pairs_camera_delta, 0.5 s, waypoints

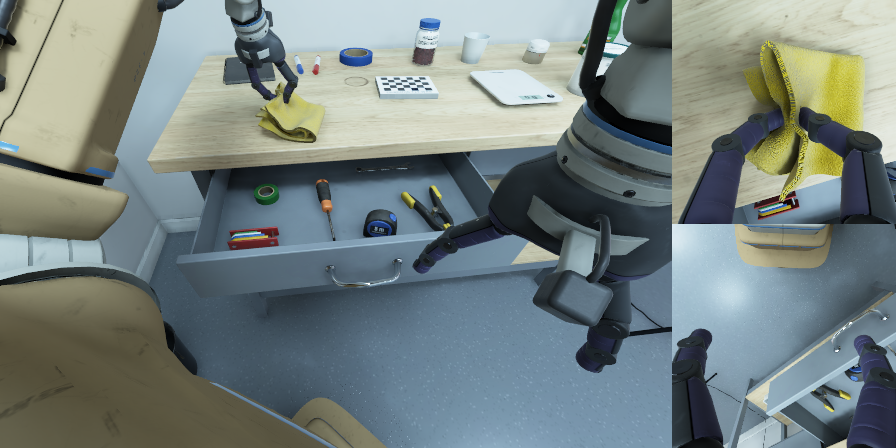R 147 72 257, 0 68 73, -79 -45 42, 126, tips 0 -74 146, 0 74 147. L -133 -286 643, 10 39 91, 99 5 -13, 5, tips 0 18 145, 0 -4 146. Camera 496, 0 -68 -74

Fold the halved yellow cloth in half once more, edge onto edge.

R: position x=+0 y=+0 z=+0 rotation rx=+0.1 ry=+0.0 rz=+0.0 | L: position x=+3 y=-5 z=-4 rotation rx=+0.0 ry=+0.1 rz=+0.0 grip=-5 thumb thumb_x=+0 thumb_y=-26 thumb_z=-13 index index_x=+0 index_y=+36 index_z=-26
